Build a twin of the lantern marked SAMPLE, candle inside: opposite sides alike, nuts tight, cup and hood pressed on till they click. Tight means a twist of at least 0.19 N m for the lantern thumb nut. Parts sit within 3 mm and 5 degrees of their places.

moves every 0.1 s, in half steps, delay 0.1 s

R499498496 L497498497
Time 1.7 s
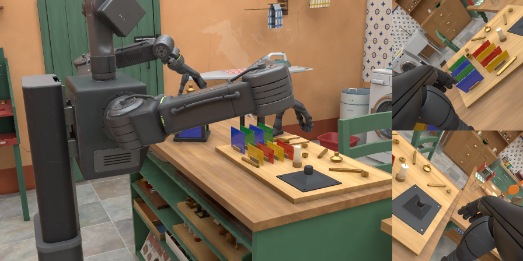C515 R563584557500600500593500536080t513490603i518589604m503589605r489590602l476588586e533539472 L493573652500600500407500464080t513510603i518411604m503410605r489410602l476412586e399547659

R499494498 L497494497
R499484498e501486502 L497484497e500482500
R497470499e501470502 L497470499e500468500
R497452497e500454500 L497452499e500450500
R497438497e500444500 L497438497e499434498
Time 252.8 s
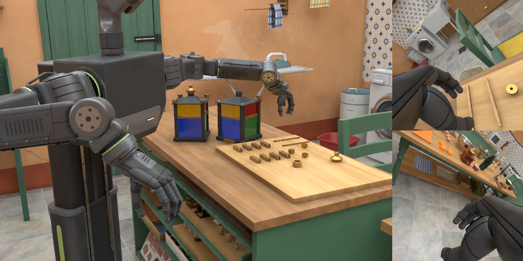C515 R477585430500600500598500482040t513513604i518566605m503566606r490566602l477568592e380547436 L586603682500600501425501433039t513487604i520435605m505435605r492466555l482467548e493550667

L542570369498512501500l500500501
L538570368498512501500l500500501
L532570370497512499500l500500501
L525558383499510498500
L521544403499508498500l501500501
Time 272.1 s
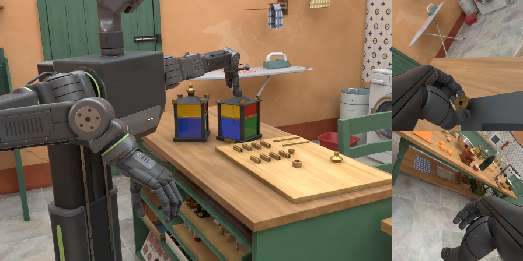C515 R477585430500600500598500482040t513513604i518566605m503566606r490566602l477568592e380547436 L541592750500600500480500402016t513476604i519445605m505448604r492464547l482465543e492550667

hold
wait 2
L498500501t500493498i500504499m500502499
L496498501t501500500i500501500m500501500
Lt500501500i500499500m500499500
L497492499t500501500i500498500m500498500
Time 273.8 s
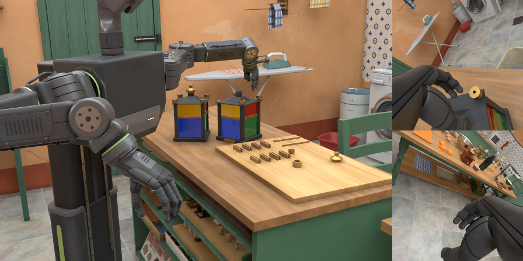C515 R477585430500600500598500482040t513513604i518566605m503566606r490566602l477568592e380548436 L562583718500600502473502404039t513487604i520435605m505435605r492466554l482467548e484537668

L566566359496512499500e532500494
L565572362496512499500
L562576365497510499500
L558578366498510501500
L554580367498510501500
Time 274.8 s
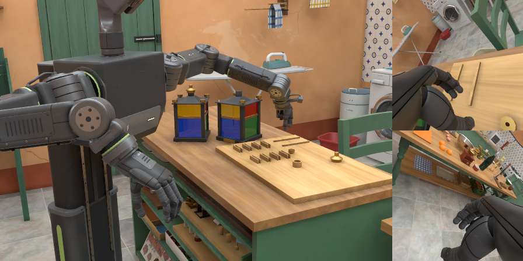C515 R477585430500600500598500482040t513513604i518566605m503566606r490566602l477568592e380548436 L586616665499600501460500408040t513487604i520435605m505435605r492467555l482468550e508544661

L514550445
hold
hold
L499500498
hold
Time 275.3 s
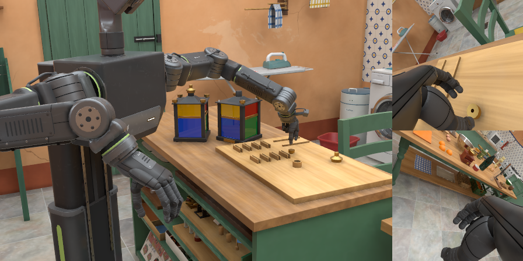C515 R477585430500600500598500482040t513513604i518566605m503566606r490566602l477568592e379548436 L588622658500600500459500409040t513487604i520435605m505435605r492467555l482468550e512546658

hold
L497520503
L494540506t500498500i500502500m500502500
L492556507t500495500
L493556504t500498500
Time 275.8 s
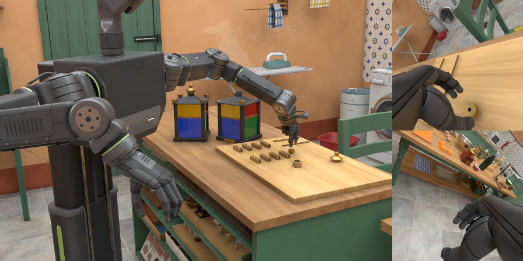C515 R477585430500600500598500482040t513513604i518566605m503566606r490566602l477568592e379548436 L588626658500600500459500409038t513486604i520435605m505436605r492467555l482468550e513547658

L495538504t500496500i500502500m500502500
L496520501t499501500i500501500m500501500
hold
Lt500498500i500502500m500502500
Lt500495500i500504500m500505500
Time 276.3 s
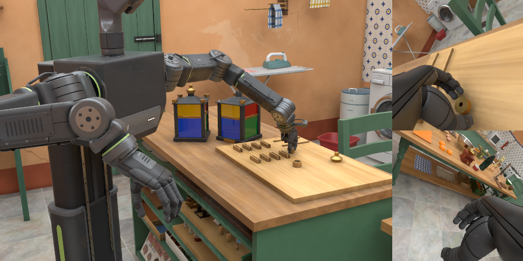C515 R477585430500600500598500482040t513513604i518566605m503566606r490566602l477568592e379548436 L587632659500600500458500409034t513484604i520437605m505438605r492467555l482468550e515549656

Li500504500
Lt500496500i500504500m500505500
Lt500496500i500504500m500505500
Lt500496500i500504500m500505500
Lt500496500i500505500m500505500
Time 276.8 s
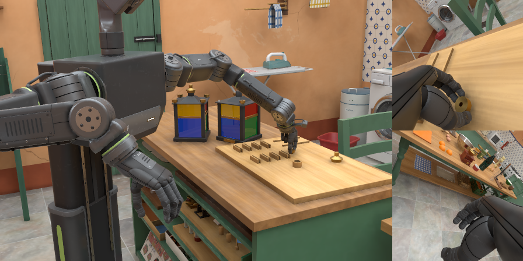C515 R477585430500600500598500482040t513513604i518566605m503566606r490566602l477568592e379548436 L587632659500600500459500409020t513478605i520444605m505445605r492467555l482468550e515549656

Lt500501500i500505500m500499500
Lt500496499i500501500m500502499
Lt501489497i499502499m500504498r500499499l500499498
Lt501487496i499503498m500505498r500500497l500500498
Lt501491498
Lt500491498i499505499m500505498r500500498l501500498
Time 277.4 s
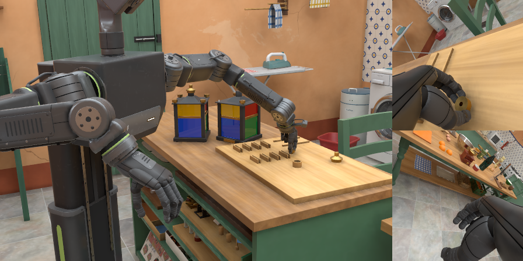C515 R477585430500600500598500482040t513513604i518566605m503566606r490566602l477568592e379548436 L587632659500600500459500409018t513476604i520445605m505446605r492466553l482467548e515549656

Li499505499r500500498
Lr500500498l501500498
Lr500500498l500500498
hold
L497492499r500500498l500500498
L497482499
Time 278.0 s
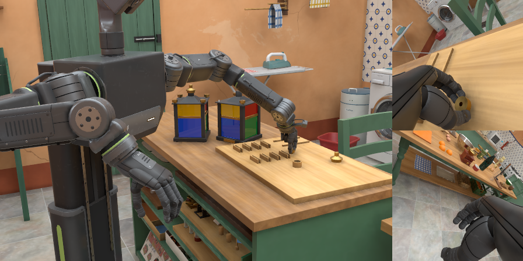C515 R477585430500600500598500482040t513513604i518566605m503566606r490566602l477568592e379548436 L587632659500600500459500409018t513476604i520445605m505446605r492467550l483467545e515549656

L497464499
L497448499t501490497r499499499l500499499
L497448499
L498464501
hold
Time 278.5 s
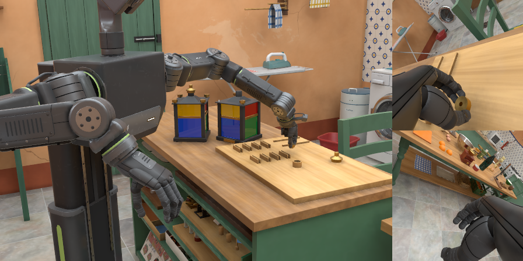C515 R477585430500600500598500482040t513513604i518566605m503566606r490566602l477568592e379548436 L587625658500600500459500409018t513476604i520445605m505446605r492466548l482466544e512546658

Lm500506498r500499499l500499499
hold
hold
L485474519t501489497i499505498r500499499
L474448542500498500500
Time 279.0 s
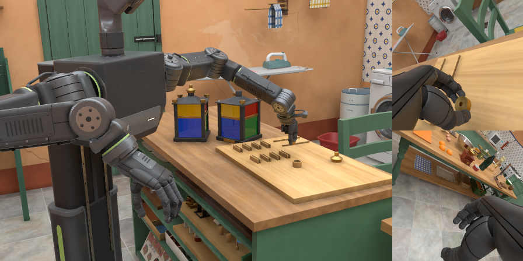C515 R477585430500600500598500482040t513513604i518566605m503566606r490566602l477568592e379548436 L587624658500600500458500409018t513476604i520445605m506446605r492465547l482465543e512546658

L456420573500486500500e438476535
L446406593500474500500i500506499e429474533
L434404607500464500500t501488497e429466529
L427408612498458501500t501486496i499507498m499507497e435448521
L420408612501456502500e443430512
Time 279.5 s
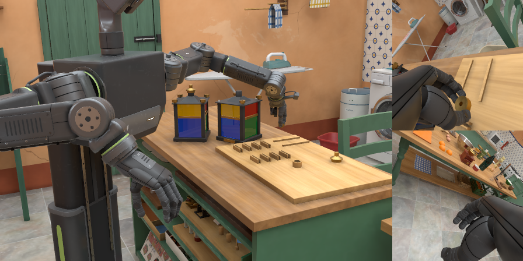C515 R477585430500600500598500482040t513513604i518566605m503566606r490566602l477568592e379547436 L578608674500600500472500404017t513476604i521446605m506446605r492464547l482465543e501541664

L418406610501454502500e450410501
L410408607501452502500e457398491
L406412606500450500500e466390479
L400420601500450500500e473388469
L396424603502450499500e480398464
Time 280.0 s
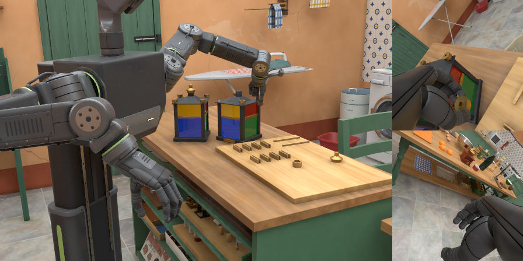C515 R477585430500600500598500482040t513513604i518566605m503566606r490566602l477568592e380548436 L560591697500600499505499400017t513476604i520446605m504447605r492464547l482465543e490524665

L391428600502450499500e485414465
L384434598502448499500e480442477
L379448595500448500500e473466488
L375468588501448502500e480478492
L382498578501456502500e486490496
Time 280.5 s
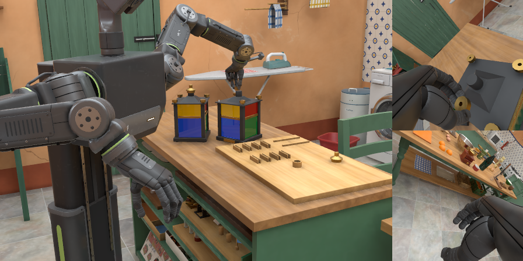C515 R477585430500600500598500482040t513513604i518566605m503566606r490566602l477568592e380548436 L535577718501600499543499410017t513476604i520446605m504447605r492464547l482465543e484507659

L396524563501468502500
L429542540
L460550519501490502500
L483538507
L496522501
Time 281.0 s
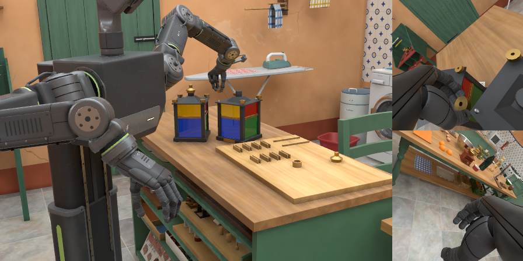C515 R477585430500600500598500482040t513513604i518566605m503566606r490566602l477568592e380548436 L521583726500600499555499417017t513476604i520446605m504447605r492464547l482465543e483508660

hold
hold
hold
L498508501
L498518501
L499522503
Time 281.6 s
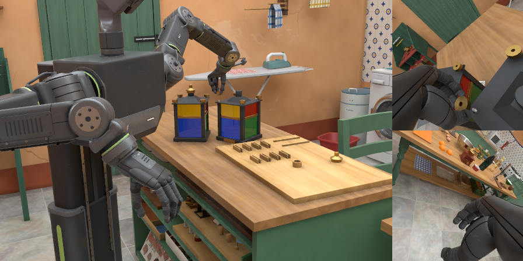C515 R477585430500600500598500482040t513513604i518566605m503566606r490566602l477568592e380548436 L521586727499600500556500417017t513476604i520446605m504447605r492464547l482465543e484510660

L496522501
L498518501
L497516499
L497514499
L497512499
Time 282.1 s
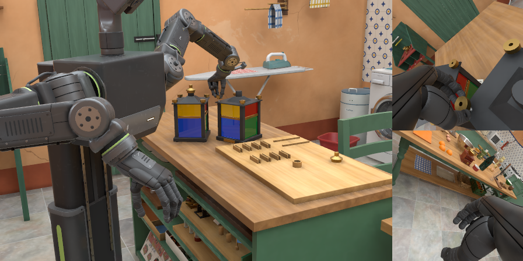C515 R477585430500600500598500482040t513513604i518566605m503566606r490566602l477568592e380548436 L521590727500600500556500417017t513476604i520446605m504447605r492464547l482465543e485512661

L497510499t500487496m501506498
L500508500
L500506500
hold
hold
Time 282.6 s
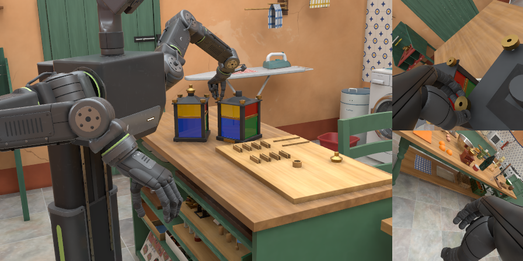C515 R477585430500600500598500482040t513513604i518566605m503566606r490566602l477568592e380548436 L521592727499600500556500417017t513476604i520446605m505447605r492464547l482465543e485513661

hold
L498500501t500489497i499505499m500504499
L498498501t500496500i500502500m500501500
Lt500501500i500499500m500499500
L498494501500502500500m500500499
L500482500500504500500m500499500
L499468498500510500500t500501500i500499500m500499500
L499468498499522498500t500504500i500495500m500495500
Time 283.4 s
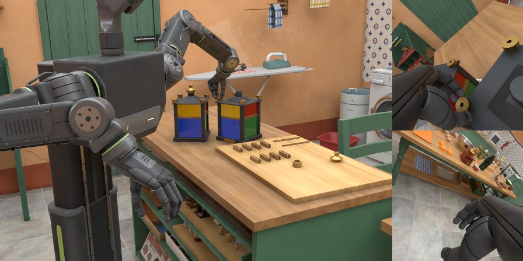C515 R477585430500600500598500482040t513513604i518566605m503566606r490566602l477568592e380548436 L521590727499600500554500416021t513478604i520445605m505445605r492464547l482465543e484512661

L497478499499536498500t500506500i500494500m500493500r500500503l500500502
L497490499499544498500i500495500r500501503l500501502
L497494499500548500500r500502506l501502505
L497496499500550500500t500501500i500498500r500500504l500501503
L499496498500550500500r500500502
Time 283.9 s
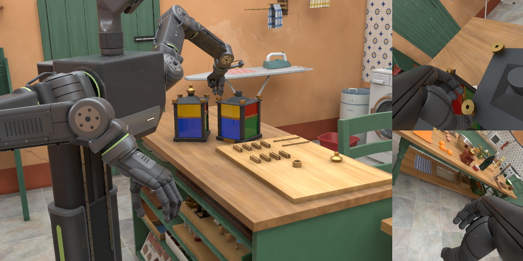C515 R477585430500600500598500482040t513513604i518566605m503566606r490566602l477568592e380548436 L521587727500600500532500405033t513484604i520438605m505438605r492466551l482467546e479508660

L499496498500550500500r500500502l500500501
L499496498500550500500l500500501
L497496499500550500500l500500501
L499496498499550498500r500500502l500500501
L498496501499550498500l500500501
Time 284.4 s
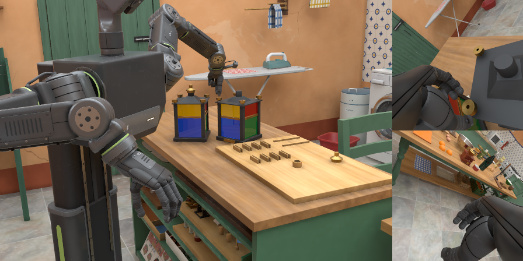C515 R477585430500600500598500482040t513513604i518566605m503566606r490566602l477568592e380548436 L521587727499600500493500400034t513484604i520437605m505438605r492466554l482467548e469507660

L498496501499550498500
L498496501500550500500l501500501
L500496500502550499500
L500496500502550499500
L498496501499550498500
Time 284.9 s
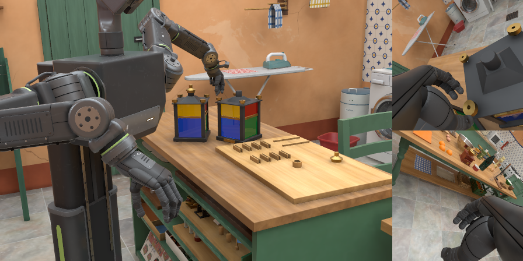C515 R477585430500600500598500482040t513513604i518566605m503566606r490566602l477568592e380548436 L521586727500600500459500409034t513484604i520437605m505438605r492466556l482467550e459512661

L497496499500546500500
L497496499500540500500
L499498498500526500500
hold
hold
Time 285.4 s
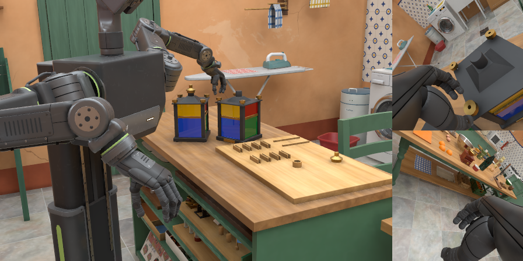C515 R477585430500600500598500482040t513513604i518566605m503566606r490566602l477568592e380548436 L521585727500600500438500421034t513484604i520437605m505438605r492466556l482467550e452519662

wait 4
L500500500
hold
hold
R500496500 L500496500
R500484500e500484500 L500484500e502482499
R500464500e500468500 L500464500e500464500
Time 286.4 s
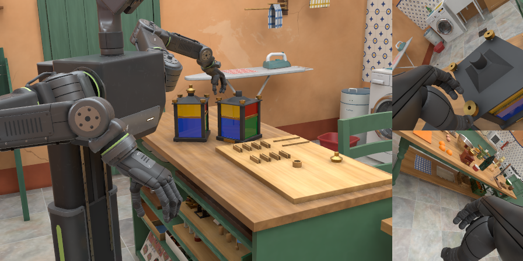C515 R477584430500600500598500482040t513513604i518566605m503566606r490566602l477568592e380547436 L521585727500600500438500422034t513484604i520437605m505438605r492466556l482467550e452519663

R499446498e500450500 L499446498e500448500
R499434498e500442500 L499434498e497440499
R499432498e500440500 L499432498e499438498
R500436500e500442500 L500436500e499442498
R500446500e500446500 L500444500e500446500
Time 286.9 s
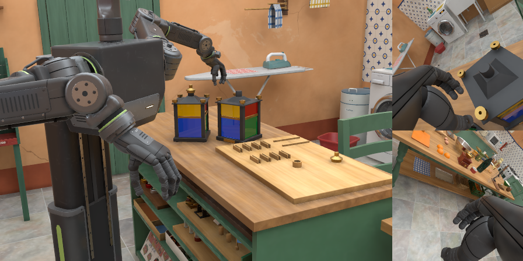C515 R477573430500600500598500482040t513513604i518566605m503566606r490566602l477568592e380539436 L521574727500600500438500422034t513484604i520437605m505438605r492466556l482467550e452510662

R500456500e500448500 L500454500e501448502
R500472500e498458501 L500470500e501460502
hold
hold
R499498498
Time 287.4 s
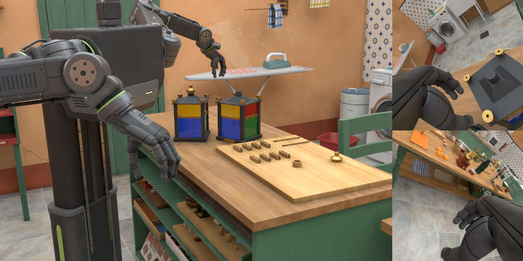C515 R477566430500600500598500482040t513513604i518566605m503566606r490566602l477568592e380529436 L521567727500600500438500422034t513484604i520437605m505438605r492466556l482467550e452501663

hold
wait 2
L501498497
L504498494500502500500 B499501502
L511498488 B498502504
L517500482500504500500 B497503506
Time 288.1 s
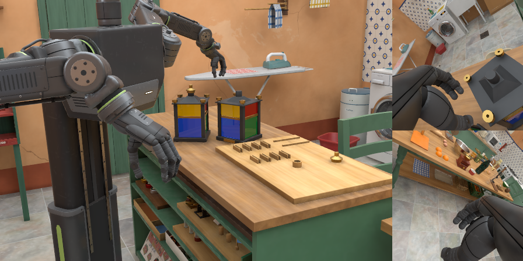C515 R477566430500600500599500483040t513513604i518566605m503566606r490566602l477568592e380529436 L521567727500600500438500422034t513484604i520437605m505438605r492466556l482467550e452500663

L524500477500504500500 B497504507
L530500469500506500500 B496505510
L538500462500506500500 B494506512
L544500454500506500500 B493507514
L549500449500508500500 B493508515
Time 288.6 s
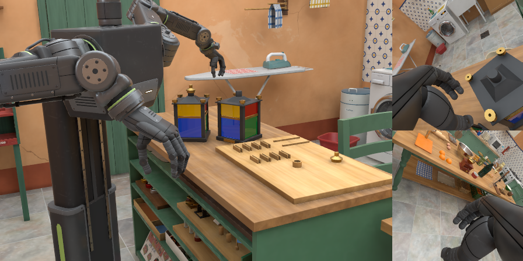C515 R481566435500600500599500486040t513513604i518566605m503566606r490566602l477568592e383529437 L520567728500600500438500422034t513484604i520437605m505438605r492466556l482467550e450498666

L555500442499508498500 B492509517
L562500438499510498500 B491510518
L567500434500510500500 B490510520
L570500429498512501500 B490510521
L572500424498512501500 B490511522
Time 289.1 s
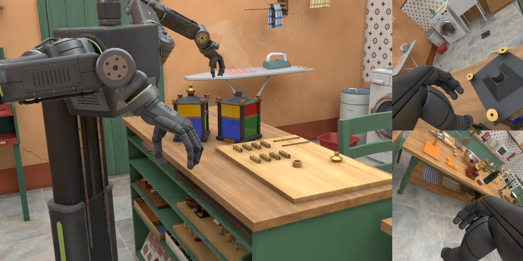C515 R487566446500600500600500493040t513513604i518566605m503566606r490566602l477568592e389529441 L520567729500600501438500421034t513484604i520437605m505438605r492466556l482467550e447493673

L575500419499512498500 B489512523
L579500418500512500500 B488512524
L581500417499512498500 B488512524
L580500415499512498500e547490504 B489513524
L582500415500514500500 B489513525
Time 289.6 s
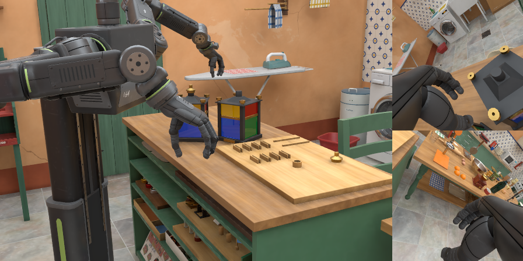C515 R494566459500600500600500501040t513513604i518566605m503566606r490566602l477568592e397529446 L519567729500600500439500421034t513484604i520437605m505438605r492466556l482467550e443490683

L582500415498514501500 B488512525
L582500415498514501500 B488512524
L578498416499512498500 B489512523
L577500419499512498500 B489512523
L576500423499512498500 B489511522
